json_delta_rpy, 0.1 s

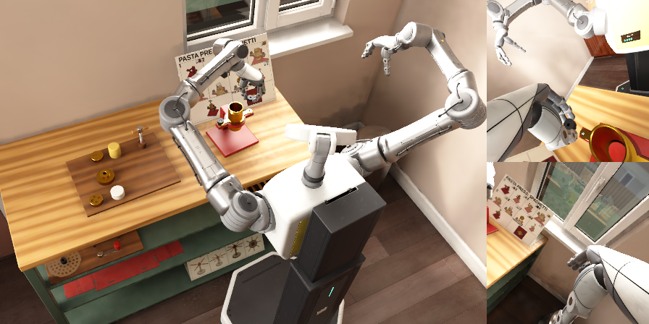R 385 -546 347, 0 0 -100, 100 0 0, 104, tips 9 -10 133, 25 112 135, 7 113 135, -11 113 131. L 560 -97 216, -1 1 -100, 60 80 0, 18, tips 16 -32 134, 26 -65 135, 7 -67 135, -11 -47 60. Base. Camera -575 712 1554, 51 -36 -78, -51 -86 6

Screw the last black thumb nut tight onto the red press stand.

{"right": {"position": {"x": -0.1, "y": 0.5, "z": 0.3}}, "left": {"position": {"x": 0.2, "y": 0.1, "z": -5.0}, "rotation": {"roll": 0.0, "pitch": -0.1, "yaw": -0.2}, "grip": 0.03}}
